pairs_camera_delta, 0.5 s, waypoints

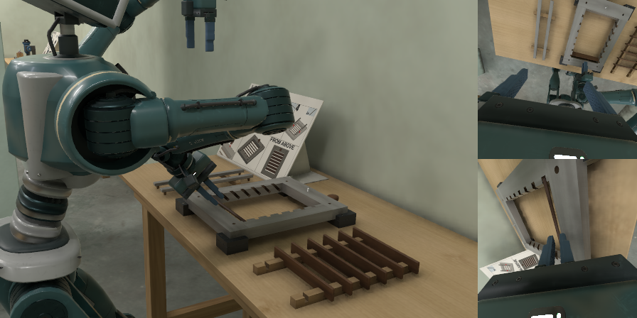R -58 97 1291, 58 62 53, -66 74 -15, 11. L -104 -304 1364, -1 96 29, 48 26 -84, 110. Base. Camera 1344, 1 -96 -29

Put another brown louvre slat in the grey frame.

R: position x=+29 y=-20 z=-48 rotation rx=-4.3 ry=-2.4 rz=+7.7 grip=+3 | L: position x=+0 y=+0 z=+0 | base forward=+0 left=+0 turn_left=+0.0
